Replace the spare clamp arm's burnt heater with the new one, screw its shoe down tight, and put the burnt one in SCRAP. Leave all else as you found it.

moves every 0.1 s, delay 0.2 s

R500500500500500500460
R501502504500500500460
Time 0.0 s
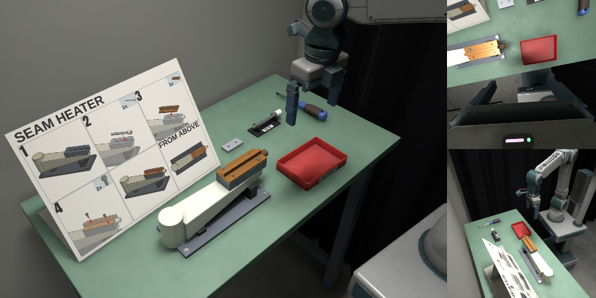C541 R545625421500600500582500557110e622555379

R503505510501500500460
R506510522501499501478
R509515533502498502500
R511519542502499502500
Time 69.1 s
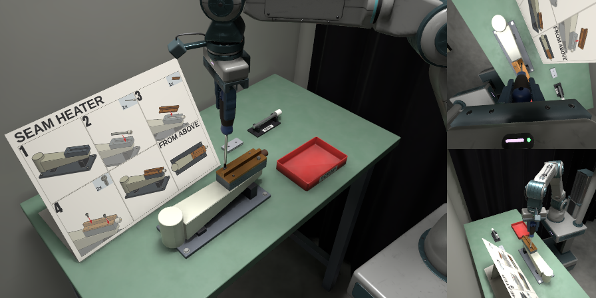C541 R499617412500600500453500588031e585567397

R499503501499438500500
R499503500500438500500
R499503501500437500500
R499503501499437500500
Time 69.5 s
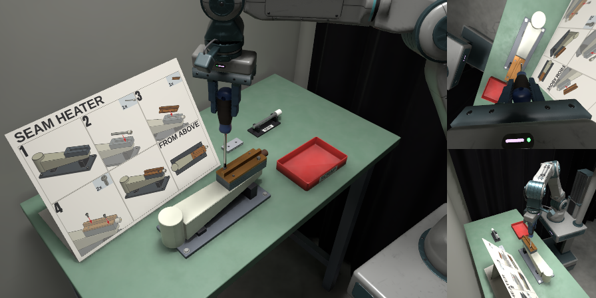C541 R498617412500600500402500519031e585569402

R499503501499442500500
R500503501500463500500
R500503500500485500500
hold
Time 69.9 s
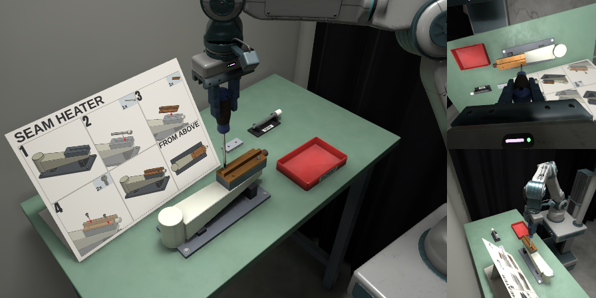C541 R498617412500600500423500436031e585570407

hold
R500500500500487500500
R500497500500481500500
R500496501500506500500
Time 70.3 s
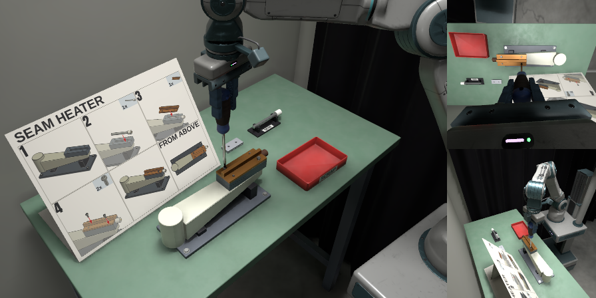C541 R498617412500600500432500427031e585570407

R501497500500540500500
R501499499500557500500
R501500500500561500500
R501500500500561500500
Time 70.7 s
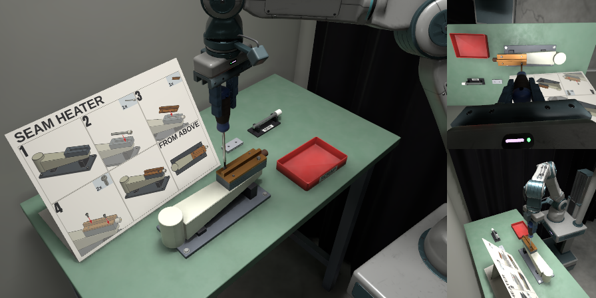C541 R498616412500600500423500436031e585570406

R501499499500561500500
R500499499500561500500
R500499499500561500500
R500500499500561500500
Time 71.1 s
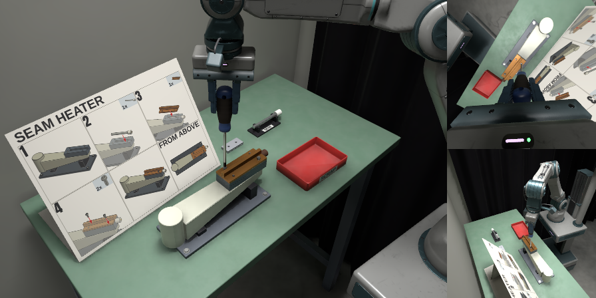C541 R498616412500600500402500520031e585568402

R500500499500561500500
R500499500500560500500
R500499500500560500500
R500499500500561500500
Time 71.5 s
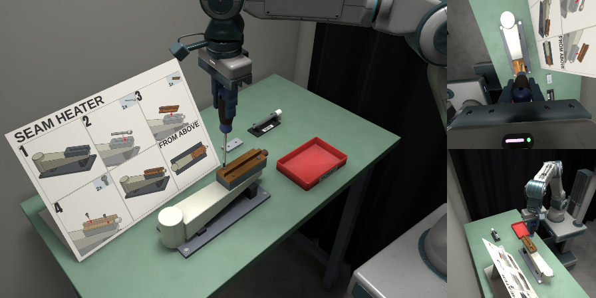C541 R498616412500600500454500589031e585567398

R500500499500561500500
R500500500500561500500
R500500500500561500500
R500499500500561500500
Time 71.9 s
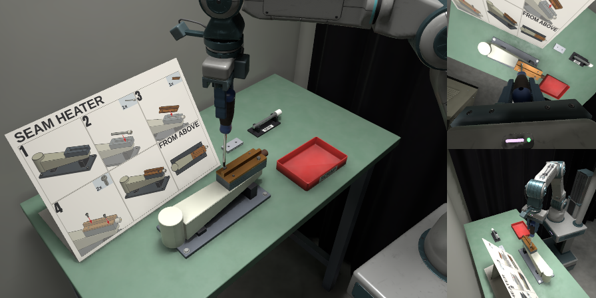C541 R499616412500600500540500592031e584567394

R499499500500561500500
R499500500500561500500
R500500500500561500500
R500500501500561500500
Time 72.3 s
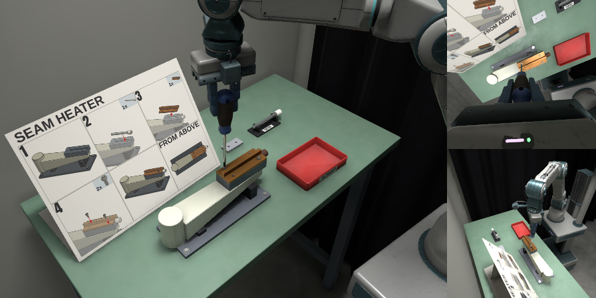C541 R498616412500600500597500526031e583567391

R500500501500559501500
R500503501500549500500
R501506500500531500500
R500505500501494500500
